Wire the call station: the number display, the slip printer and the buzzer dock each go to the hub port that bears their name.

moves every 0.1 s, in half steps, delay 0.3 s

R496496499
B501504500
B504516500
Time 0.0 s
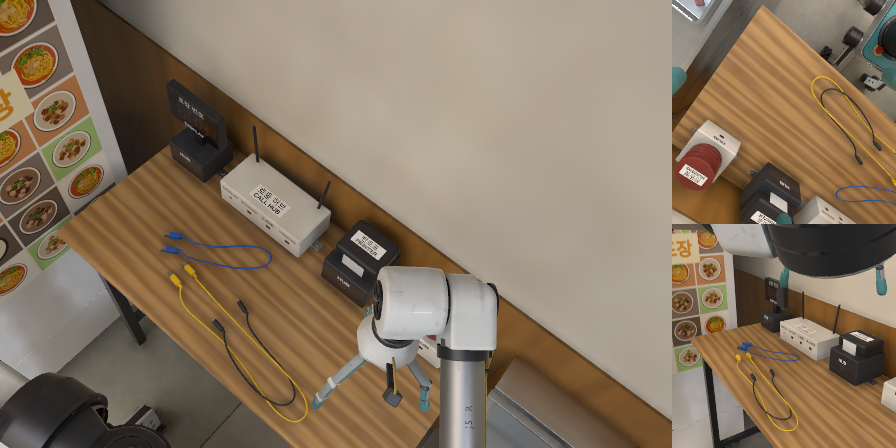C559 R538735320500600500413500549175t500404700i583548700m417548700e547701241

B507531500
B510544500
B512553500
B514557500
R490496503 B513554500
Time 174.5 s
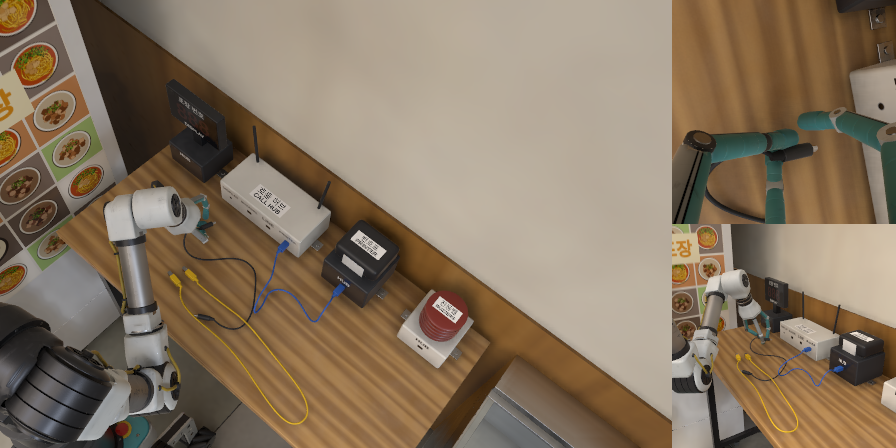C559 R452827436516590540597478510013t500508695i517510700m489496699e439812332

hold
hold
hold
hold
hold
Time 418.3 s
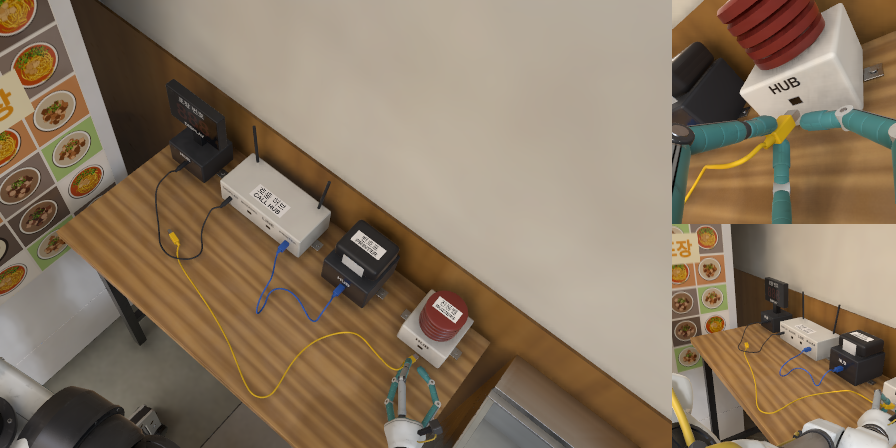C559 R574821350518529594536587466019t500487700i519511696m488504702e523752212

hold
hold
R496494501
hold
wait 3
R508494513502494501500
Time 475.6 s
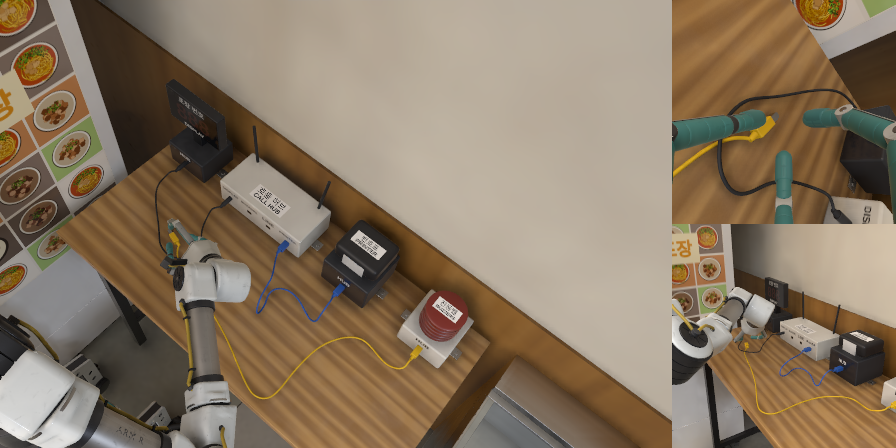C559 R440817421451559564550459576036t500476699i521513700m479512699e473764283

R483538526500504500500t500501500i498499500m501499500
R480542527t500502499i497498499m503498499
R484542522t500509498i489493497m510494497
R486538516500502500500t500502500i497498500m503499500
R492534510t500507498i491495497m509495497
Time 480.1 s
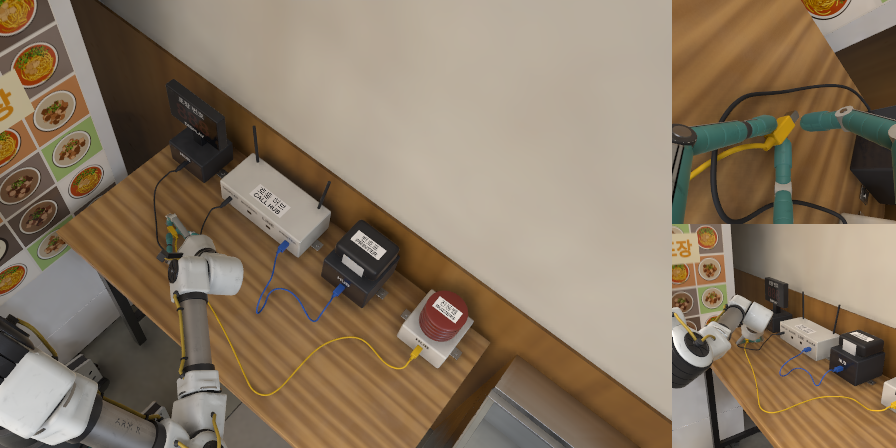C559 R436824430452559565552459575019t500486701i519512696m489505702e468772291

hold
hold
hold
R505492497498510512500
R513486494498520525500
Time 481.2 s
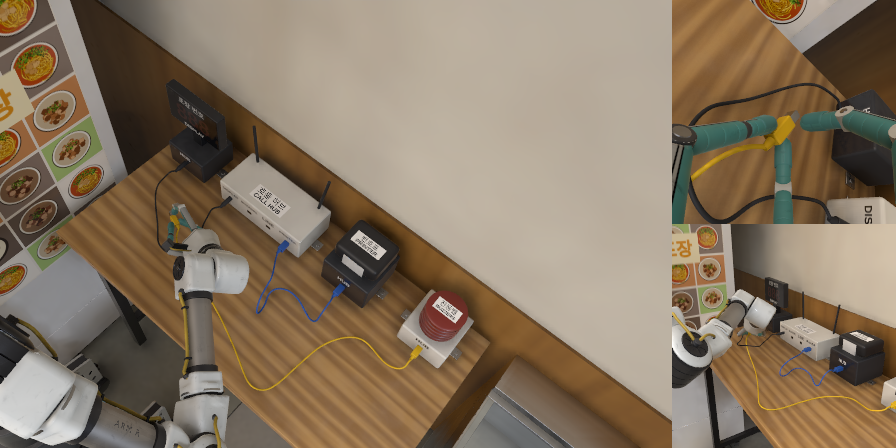C559 R439816432451552571567470568019t500486701i519512696m489505702e468771289

R526490492497530539500
R525490489498530537500
R527494488498530537500
R527496488498530537500
R527498490497530539500
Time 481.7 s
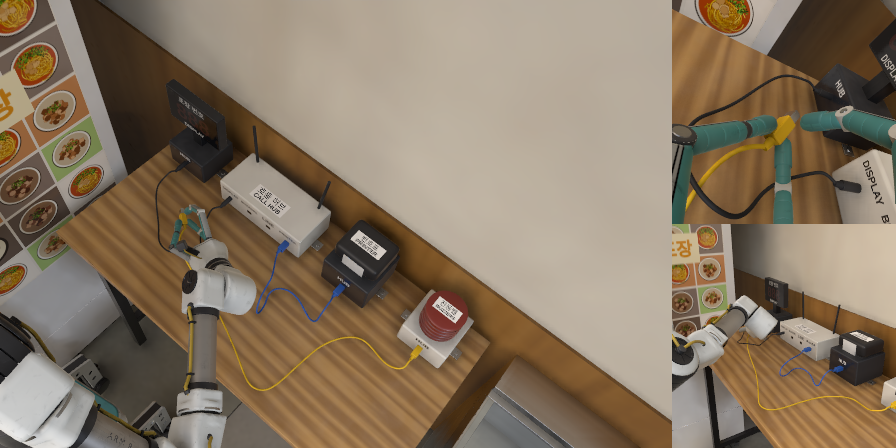C559 R445813430455540580585493552019t500486701i519512696m489505702e465772282

R524500491497530539500
R523502493497530539500
R525500494498532537500
R527502494498532537500
R525500496498530537500
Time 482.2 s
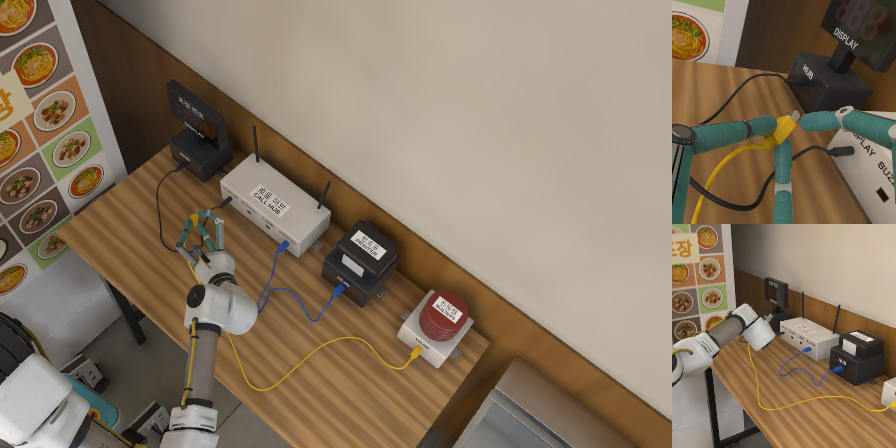C559 R452812429463530588593518532019t500486701i519512696m489505702e460773276

R525502496498530537500
R524500498498530537500
R526500498497530539500
R526500498497530539500
R526502498497532539500
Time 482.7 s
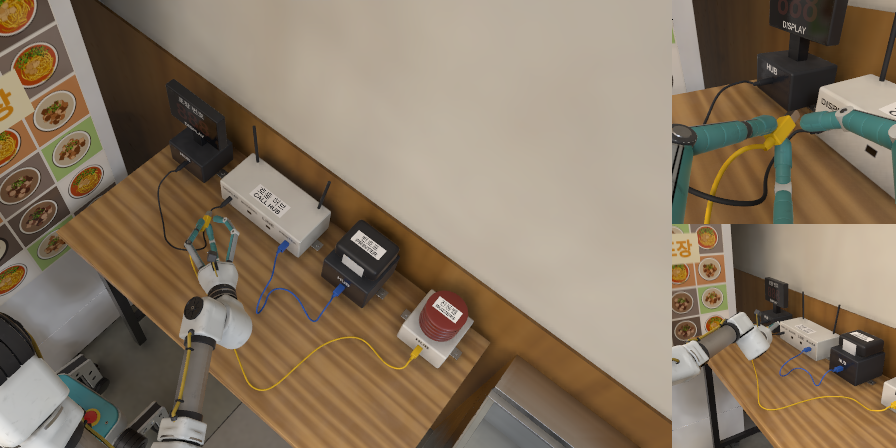C559 R459812428477523595588547510019t500486701i519512696m489505702e452776272

R524504498498532537500
R522504499498532537500
R520506503498530537500
R520508509498530537500
R518510515498532537500
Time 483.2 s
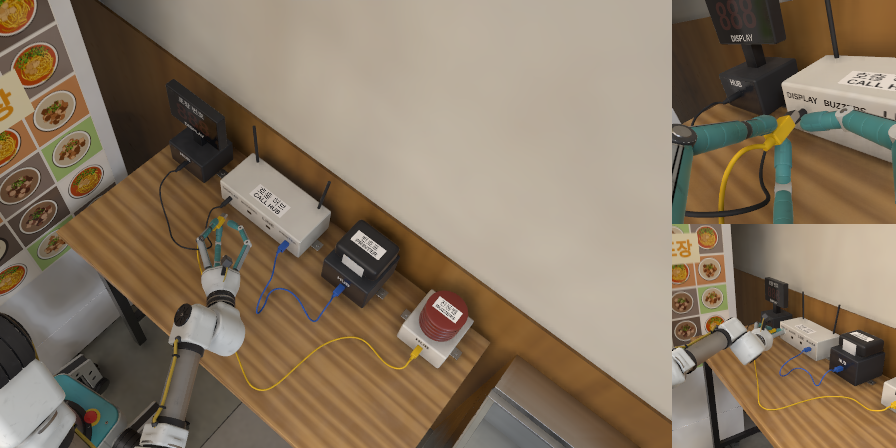C559 R465813428491520598574567493019t500486701i519512696m489505702e443782271

R513516517497532539500
R508520520498530537500
R505524523497526533500
R505526523497522527500
R502520518499514516500
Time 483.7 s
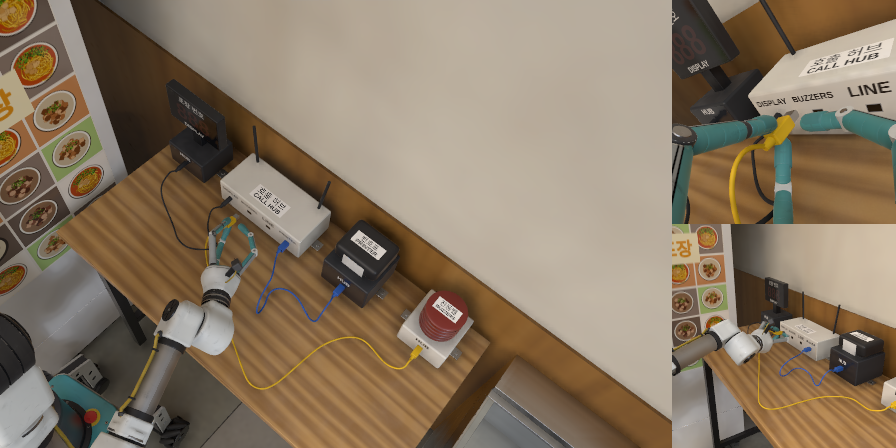C559 R471815430506521598549584479019t500486701i519512696m489505702e420792279

R501510509499508508500
hold
hold
hold
R505498504496500499500
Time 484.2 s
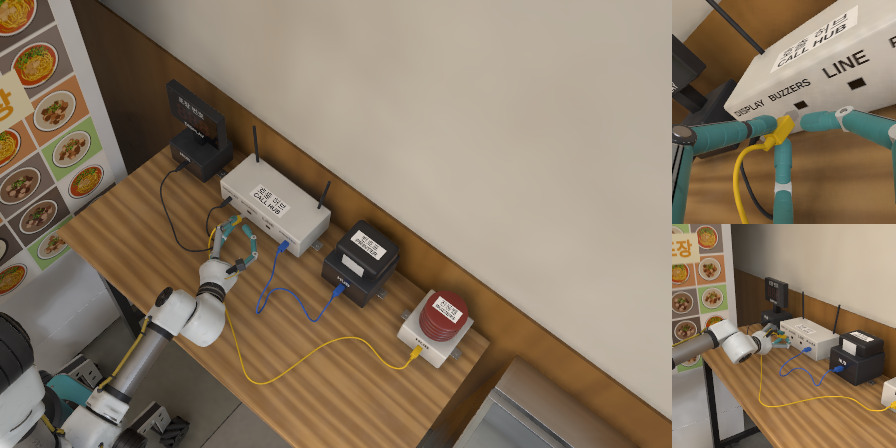C559 R473820434516524596530591472019t500486701i519512696m489505702e405797291

R510500508495500496500
R513502513
R511502512499502496500
R508500509
hold
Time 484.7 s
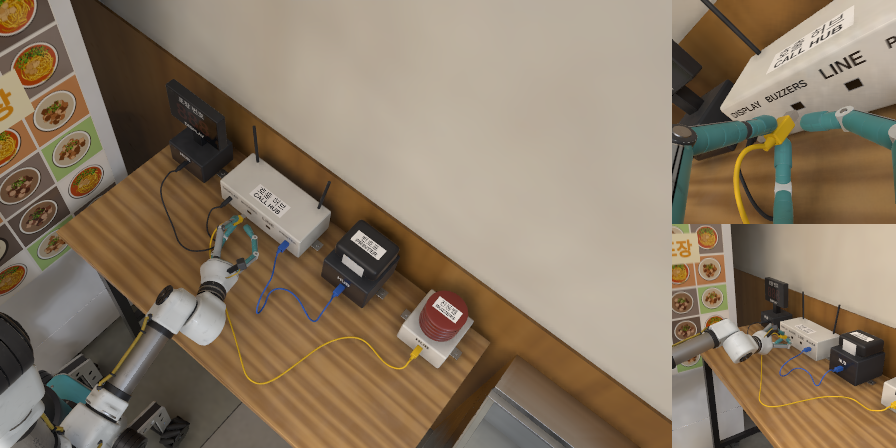C559 R474821434516525595530591471019t500486701i519512696m489505702e405797292

hold
hold
R496498501501498498500
R494500504503496499500
R494502504503496497500
R494502504503498497500
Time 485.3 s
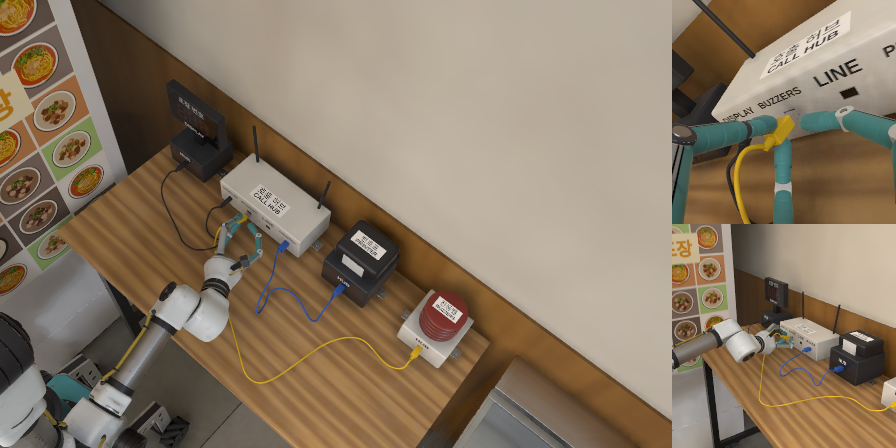C559 R476821436517525595532590470019t500486701i519512696m489505702e406798294

R494504504504500495500
R495504503504500495500
R497504503
R499502502503498499500
R501502503500494500500
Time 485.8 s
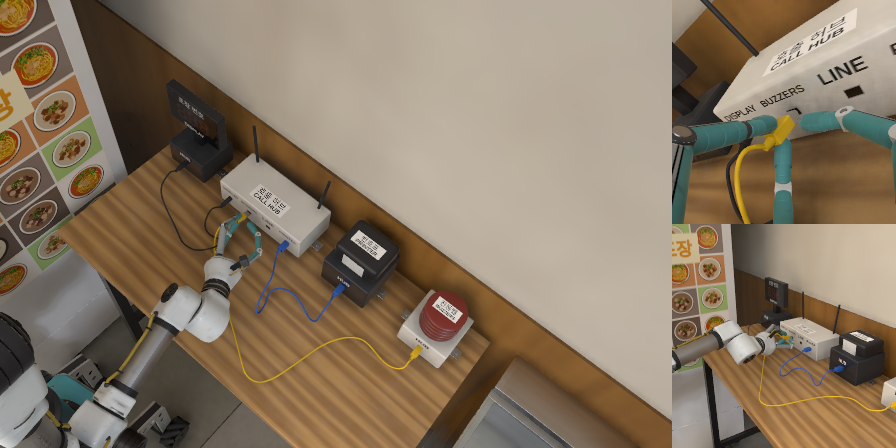C559 R475822437516523596534590472019t500486701i519512696m489505702e409797293

R506500502500492500500
R508502503500490500500
R508502503500488500500
R508502503500486500500
R509504503500486500500
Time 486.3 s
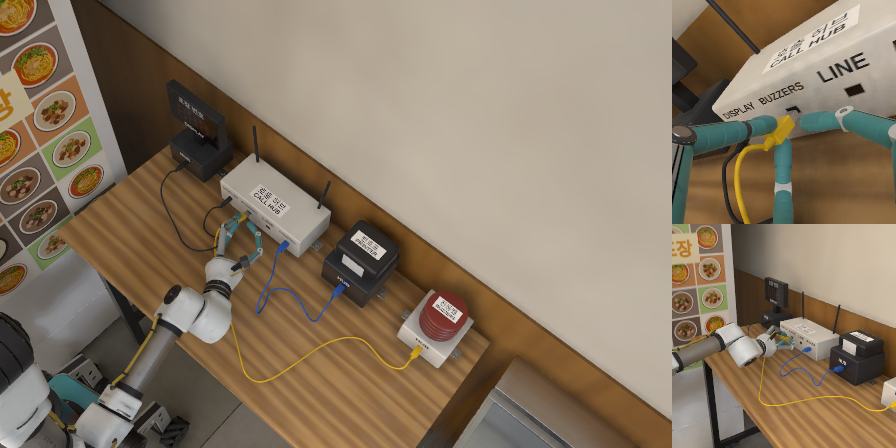C559 R476823437514522597536590475019t500486701i519512696m489505702e415796291

R507504504500488500500
R506502502
R504500501
R502500501500498500500m504500497
R499498502m504501498
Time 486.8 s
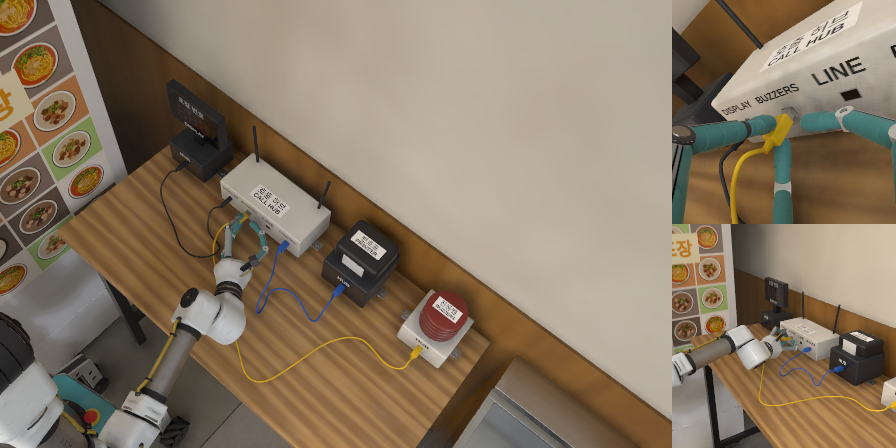C559 R477824438506522597538590478019t500486701i519512696m489505702e427794288

Rm505501497
Rm508497497
Rm509493496
R497498501500502500500m508489496
R495496503500506500500
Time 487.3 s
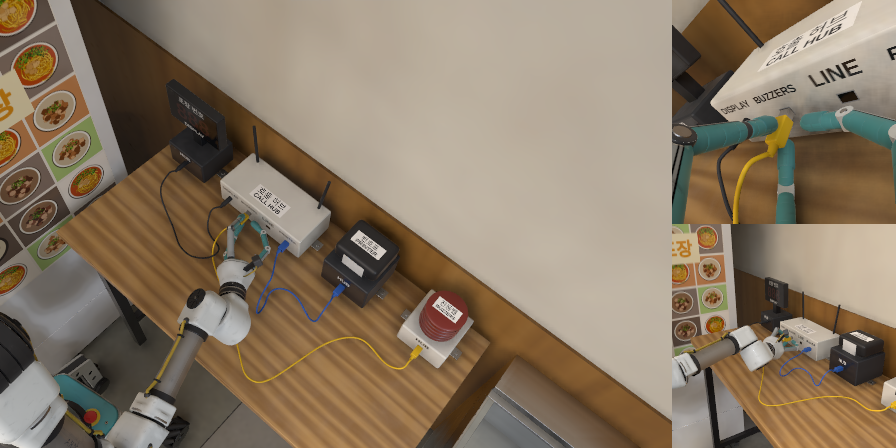C559 R477824438504521598538590479019t500488701i519512696m491509700e430793288

R495494503500510500500
R494494504500510500500m502495499
R496496505500510500500m503493499
R498496506m504491498
R498498506m506489497
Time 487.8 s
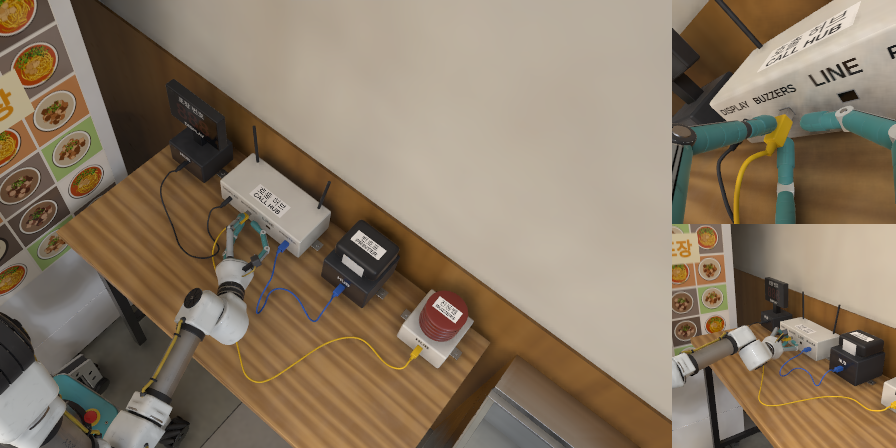C559 R477824438507521597537590478018t500486701i519512696m491507700e425794289

Rm507488496
Rm508489496
hold
hold
R501498503
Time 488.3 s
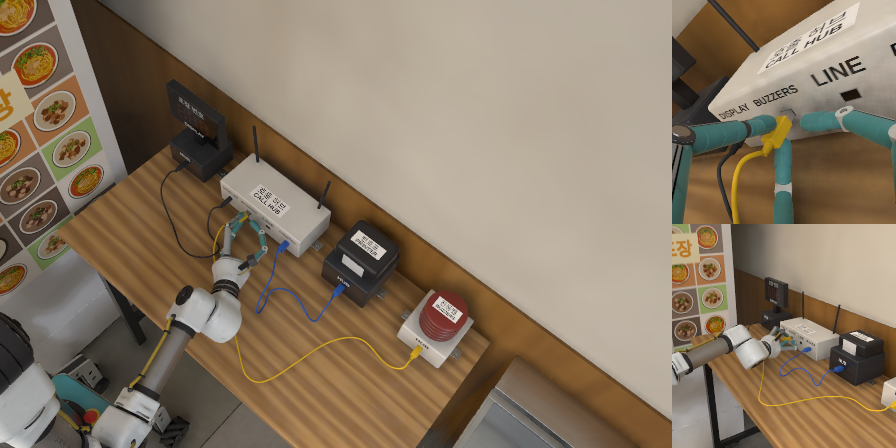C559 R477824439510521597536590476019t500486701i519512696m490505700e421795291

hold
R504498501
R506498502
hold
R505496504
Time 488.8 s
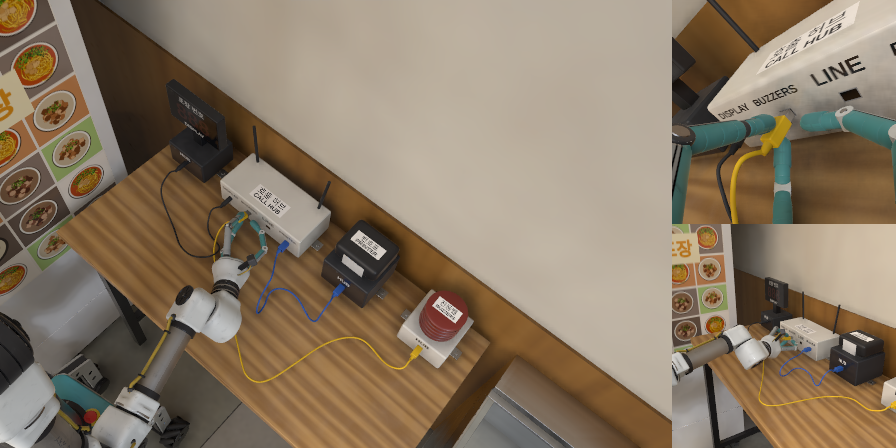C559 R477824439510521597536590476019t500485701i519512696m490504700e421795291

hold
hold
Rt500505499m502500499
R501498503t500502500m501500500
Rt500499500m500499500
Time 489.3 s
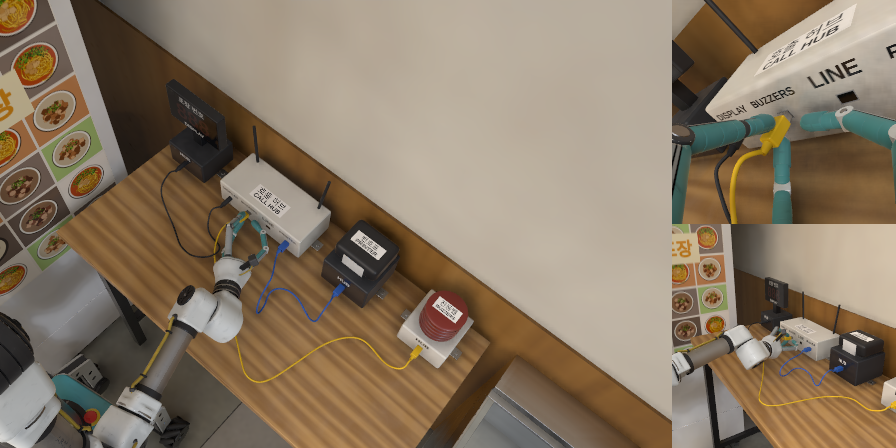C559 R478824439510521597536590476019t500485701i519512696m490504700e422795291

Rt500498500i501501500m499499500
Rt500497499i502501500m498499499
Rt500497499i503502500m498501499
Rt500496500i503502500m497501500
Ri501501500
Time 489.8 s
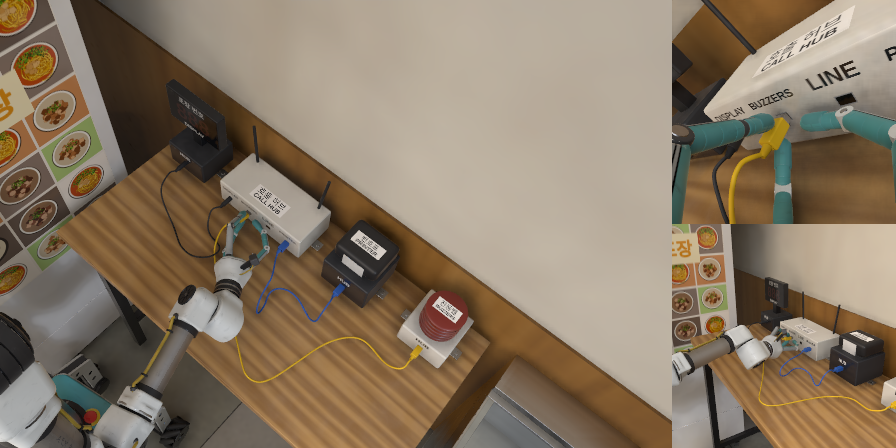C559 R478824439510521597536590476022t500483702i519512696m488505701e422795291

Rt500497500i501500502m496503500e513496494
Rt500499499i502500503m496504500e535488482
Rt500501498m497503499e560480472
Ri501500502m499501499e572474467
Rt500501500e573472472
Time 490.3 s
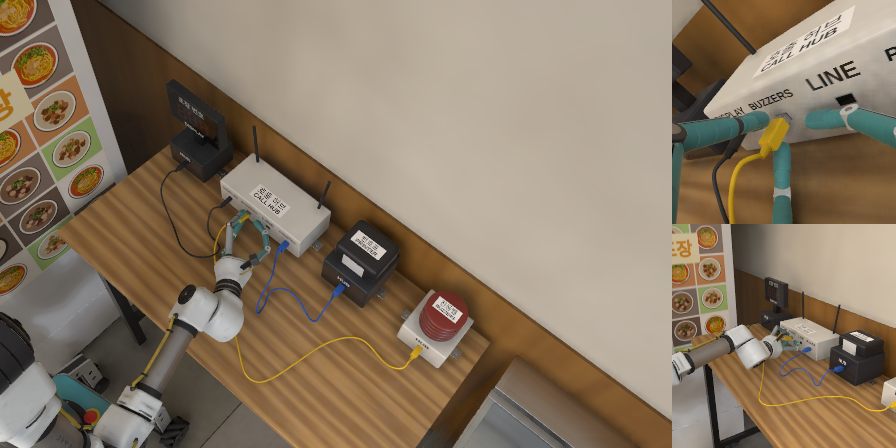C559 R478824439510521597536590476030t500478701i522514696m485507700e422795291

Re565472478
R496496501501500498500i503501501e556476485
Re546480488
hold
Ri504501501e529486495
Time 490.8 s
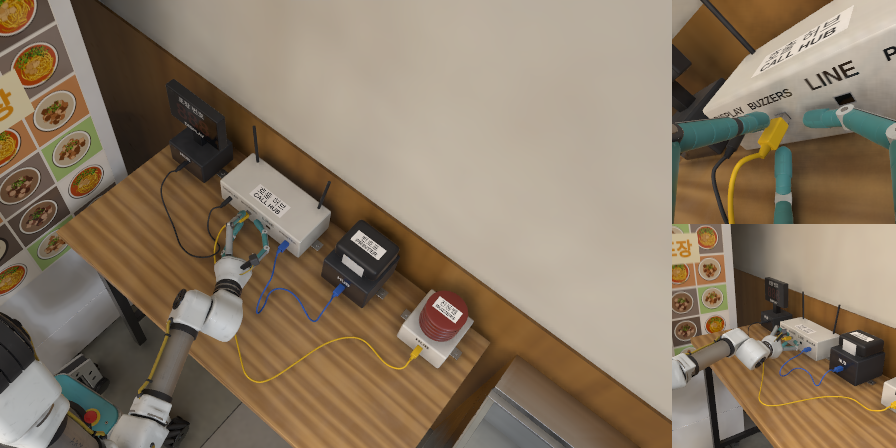C559 R478824439510522597536590476031t500479700i521513699m482510699e436790286

hold
R492496499500502500500
R485494499499514504500
R479494495497524508500i504500501
R474494489497534509500e326552534
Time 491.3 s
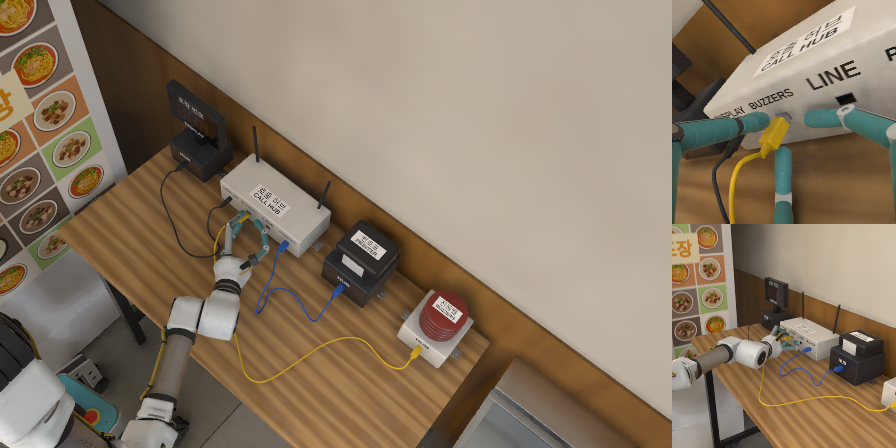C559 R478824439511522597537590476031t500479700i522513699m482510699e440788285

R474494485497538509500i499499500
R475496485495540509500i496499499
R475494487495540509500i495499499
R475496487495538509500i495498500
R479496489495534509500i496498500e343484582
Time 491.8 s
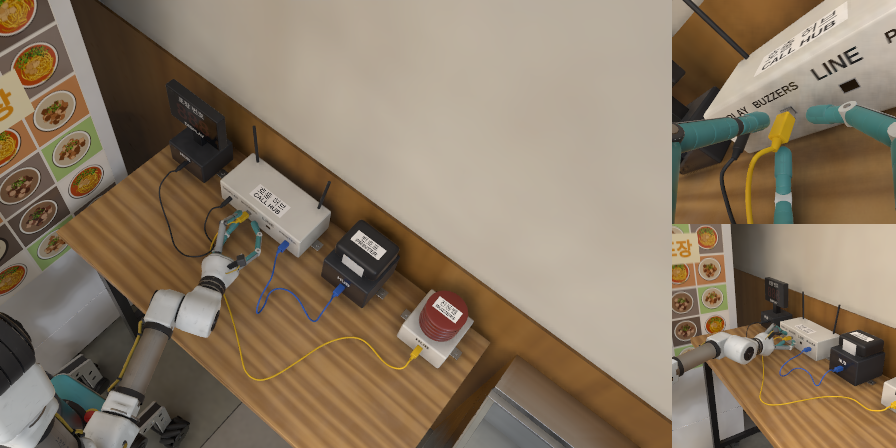C559 R475824438524524594528591469033t500479700i525513700m482510699e415796289

R484500490498524506500i496498500e399484556
R491498495499514504500e447490531
Ri499499500
hold
hold
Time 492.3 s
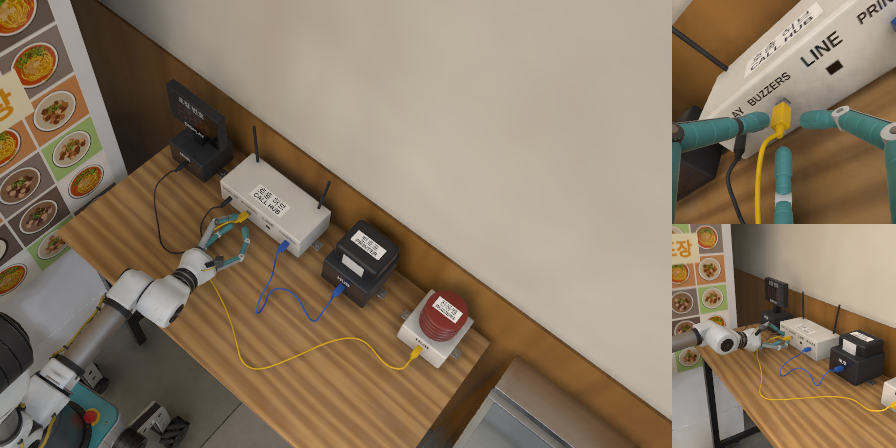C559 R472823435545529585514591461028t500479700i518511699m482510699e381796305

R495494503
R492492506502498501500
R492490506
hold
hold
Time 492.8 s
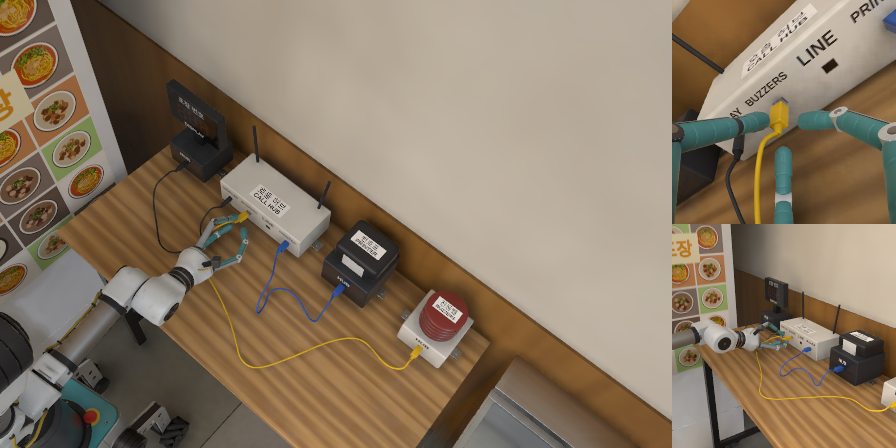C559 R472823435547529583512591461028t500479700i517510699m482510699e378796307

hold
hold
Rt500506500i496498501m506497500
hold
Rt500507500i495497501m506497500
Rt500507499i494497500m507496499
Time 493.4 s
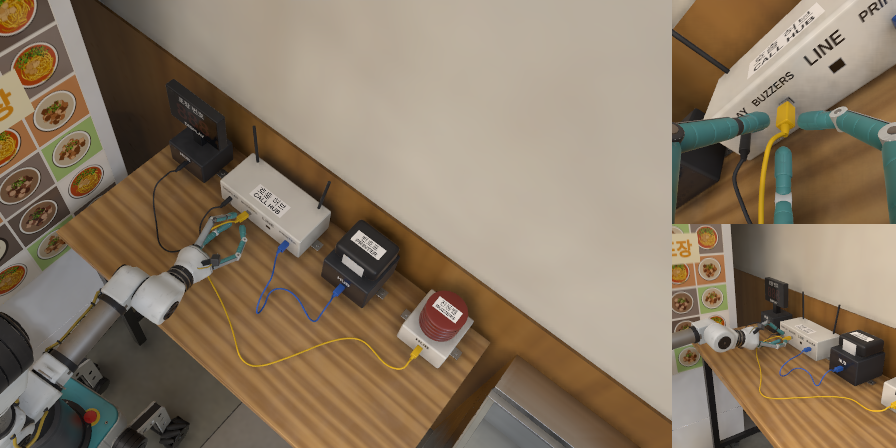C559 R472822436546529584512592462025t500481700i517510700m484509699e378796306

Rt500508499i493496500m507496499
Rt500508499i494496499m507496499
hold
Rm508494497
Rm508492496
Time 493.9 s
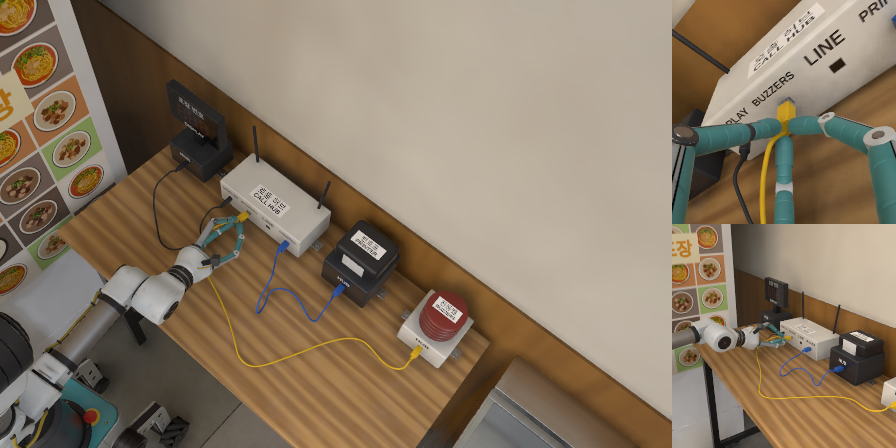C559 R472822436546529584512592462004t500492699i507504700m493505699e378796306

Rm508490496
Rm508489496
Rm507489496
Rm507489496
Rm507489496
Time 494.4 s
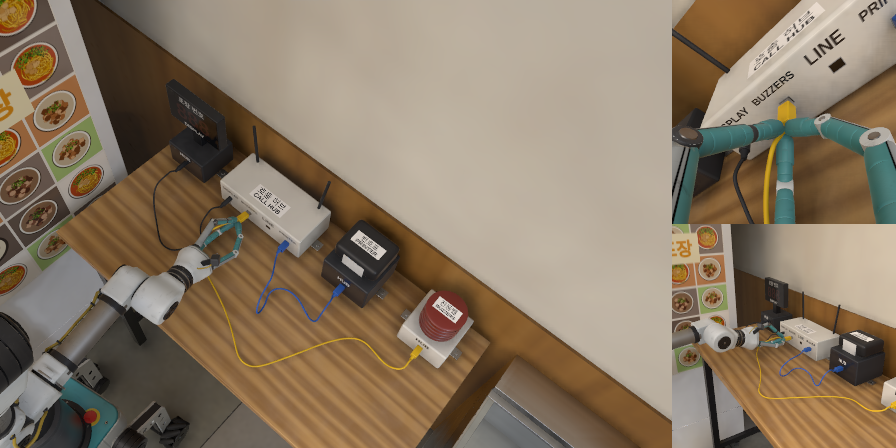C559 R471822435546529584512592462001t500493700i506503700m494504699e378796306

R502498501
R506500500
R513500500
R515498505
R516496510
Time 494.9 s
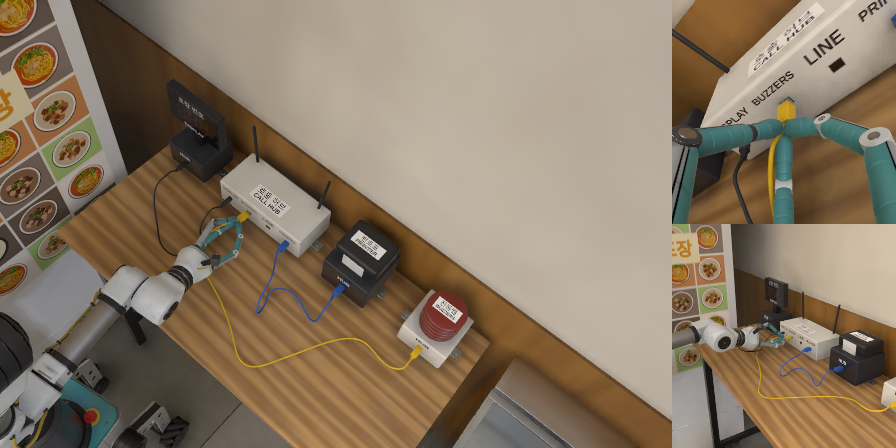C559 R472823435546529584512592462001t500492700i506503700m494503699e379796306

R514496513
R515496518m505493498
R513496517
R513496517m506493498
R515498518
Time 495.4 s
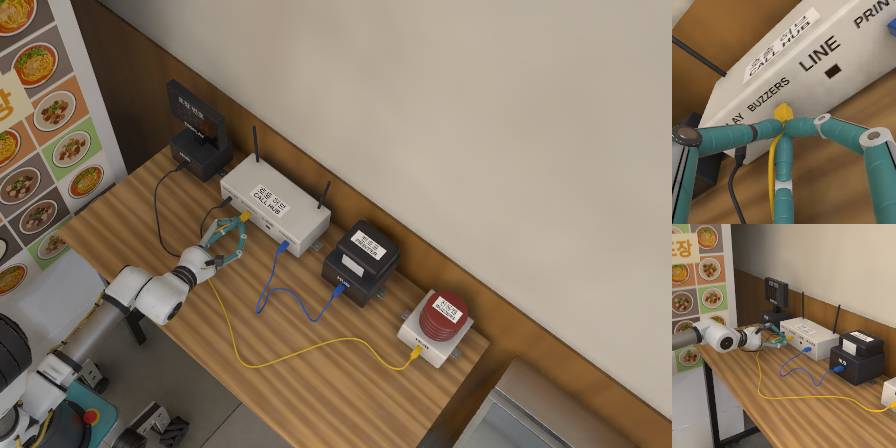C559 R474822436546529584512592462001t500492700i506503700m494503699e381796306

R515498518
Rm504495500
R512498515
R508498509
R501498504
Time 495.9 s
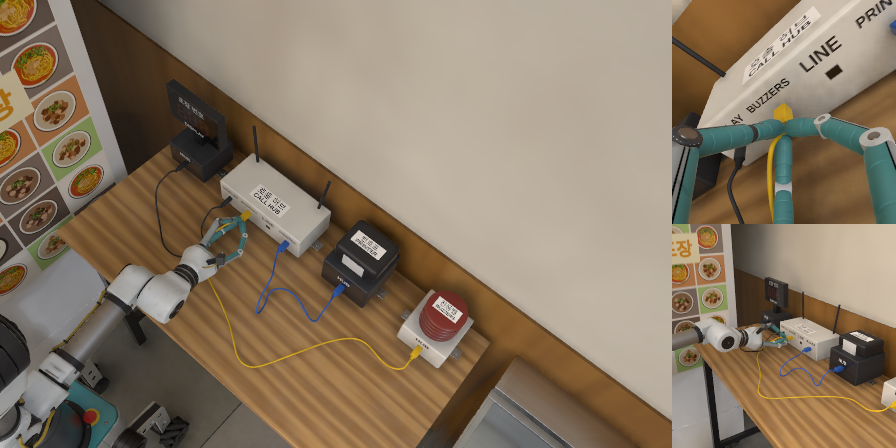C559 R474823436545530584512591461002t500493700i506503700m493503697e382797307

R494498498
R492500497m503497500
R492500497
hold
hold
hold
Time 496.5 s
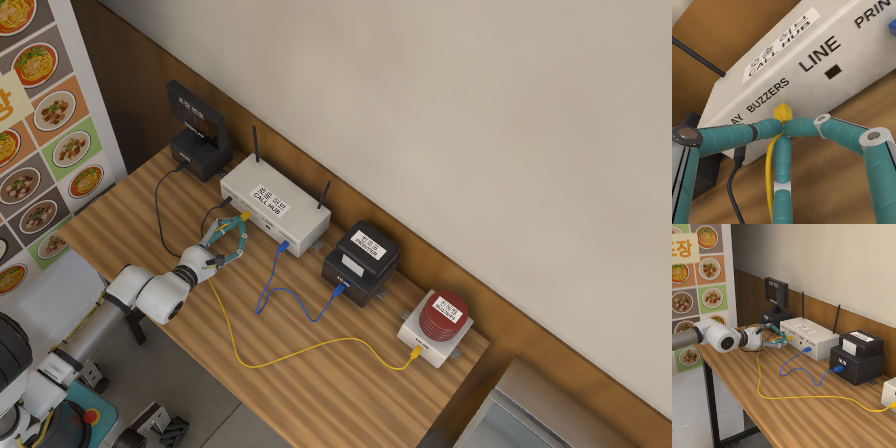C559 R474823436546529584512592462002t500492700i506503700m493502698e381796307

hold
Rt500496499i504503500m496504501
Rt500489499i509506500m490508502
R496496499t500482498i513508500m484512501
Rt500483499i513507500
Rt500492500m493503500
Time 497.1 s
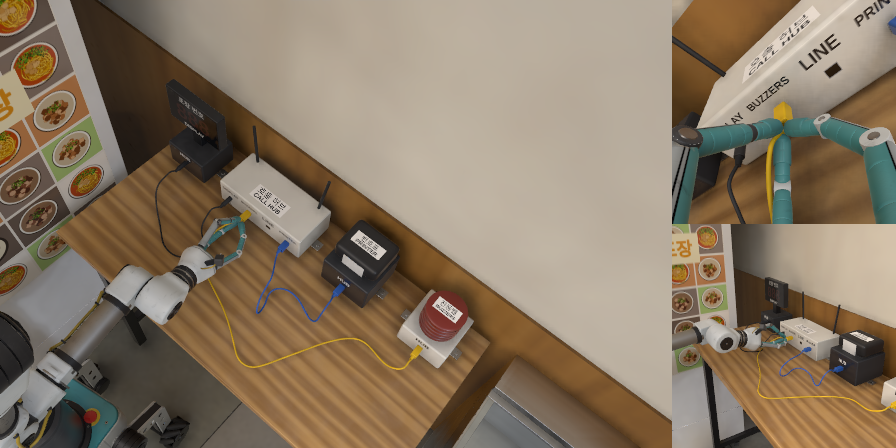C559 R473823436546529584512592462007t500490700i508505699m491504699e380796307

Rt500499501m498500500
Rt500502501m500499500
R497496497
R492494487
R483490469
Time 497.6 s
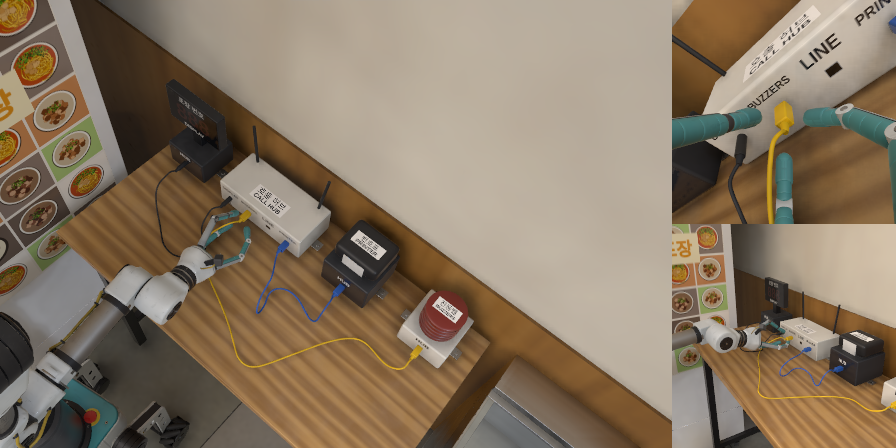C559 R473823436546529584512592462040t500473699i523513700m477513700e380796307

R483484446499500497500
R490472423496498494500
R499456415491492489500e514490410
R502436420483484482500e538490401
R493420432477478473500e554490402
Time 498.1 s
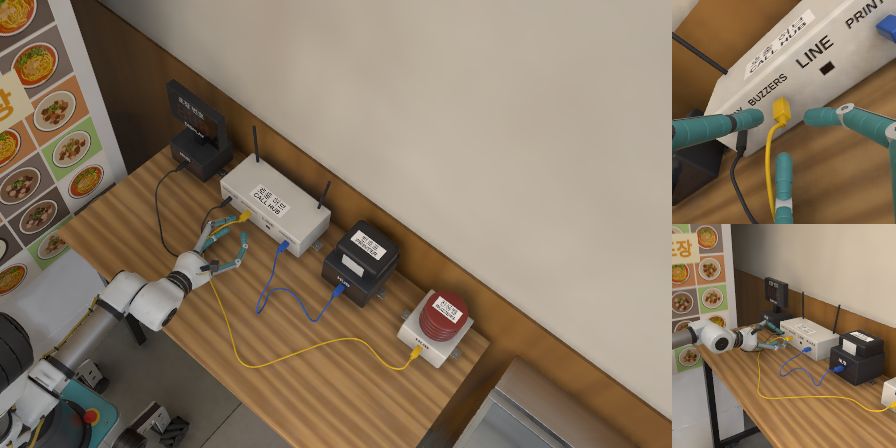C559 R471821428546529584513591461040t500474700i523513700m477513700e377795300

R481410445472476470500e563488407
R472408452473476468500
R469408456474476470500
R473424461479480474500
R483450475
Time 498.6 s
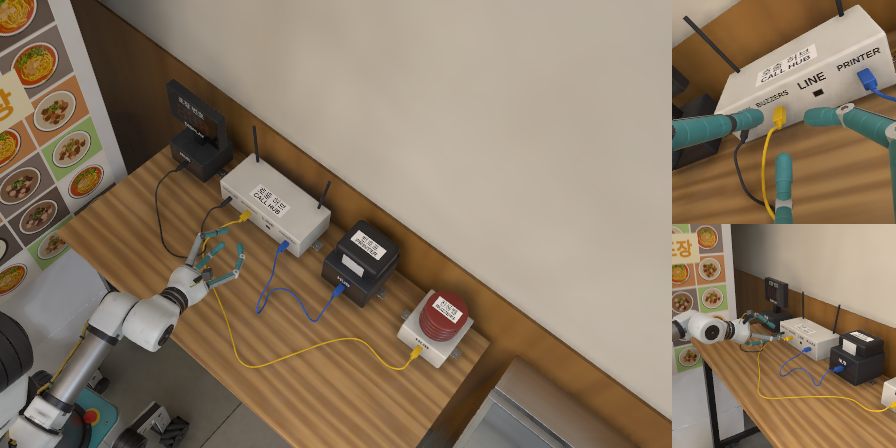C559 R470808415541534585532582452040t500474700i523513700m477513700e384793284

R491478489494494492500
hold
hold
hold
hold
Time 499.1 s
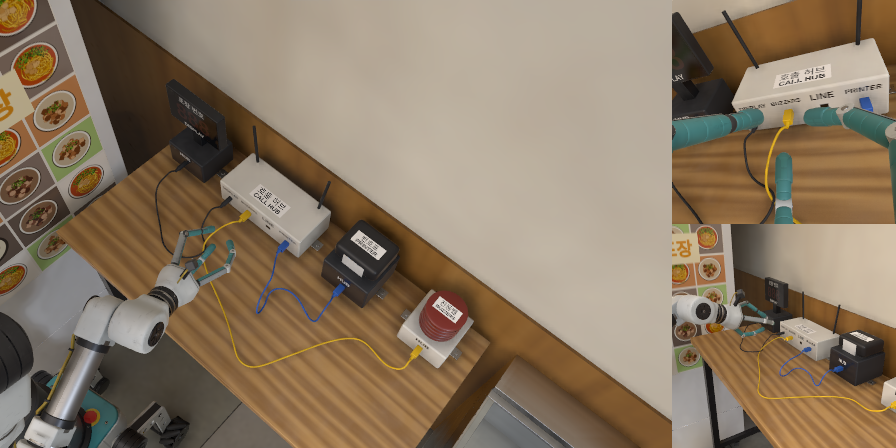C559 R466797409537539584547570447040t500474700i523513700m477513700e393791273

hold
R499498502
hold
hold
hold
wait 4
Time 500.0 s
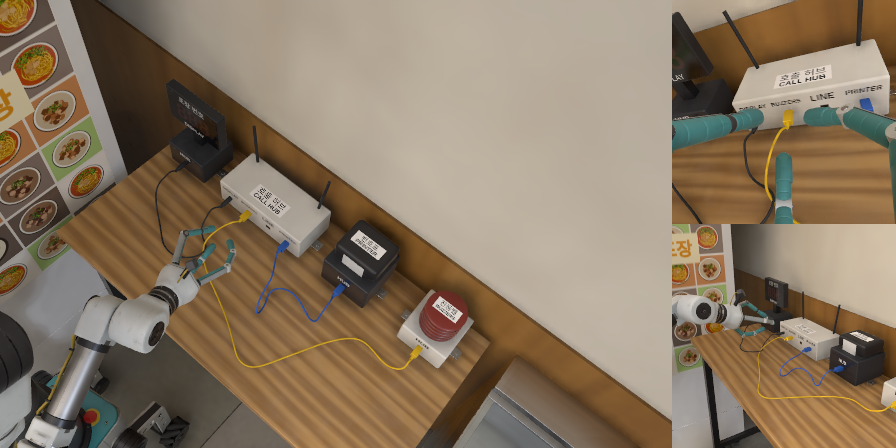C559 R466797409537539584547570447040t500474700i523513700m477513700e393791273

hold
hold
hold
hold
hold
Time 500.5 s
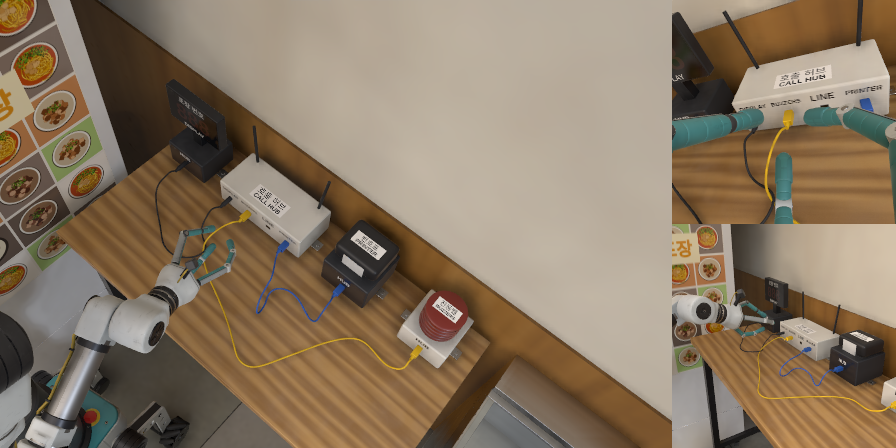C559 R466797409537539584547570447040t500474700i523513700m477513700e393791273

done
